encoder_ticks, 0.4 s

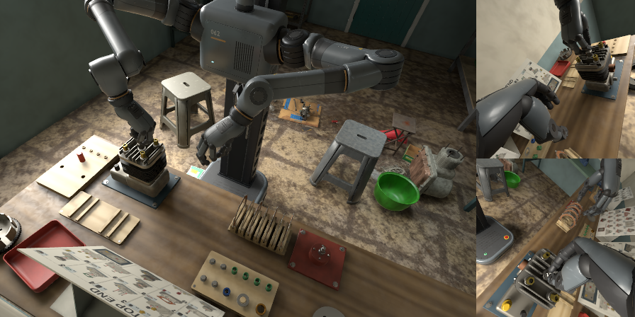R joints 100 64 -94 107 119 -59 -38, 533 -106 218, 0 -28 -96, -3 96 -28, 3, tips 18 37 123, 24 53 123, 6 59 125, -13 40 61. L joints 75 90 -76 138 72 -47 40, 505 143 243, 0 0 -100, -82 57 0, 47, tips 17 -15 124, 26 -78 125, 6 -78 125, -13 -40 66. Torso joints 686. Base. Camera 1014 400 832, -65 -24 -72, -43 90 9
3184,2777,976,3266,3404,1375,1619,3,18,37,123,24,53,123,6,59,125,-13,40,61,2904,3075,1188,3614,2864,1513,2506,47,17,-15,124,26,-78,125,6,-78,125,-13,-40,66,686,0,0,2048

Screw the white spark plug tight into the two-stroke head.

3285,2814,826,3389,3145,1506,2368,0,20,55,116,24,48,121,6,46,119,-13,41,58,2904,3073,1187,3611,2863,1513,2506,47,16,-15,124,26,-79,125,6,-79,125,-13,-40,66,686,0,0,2048
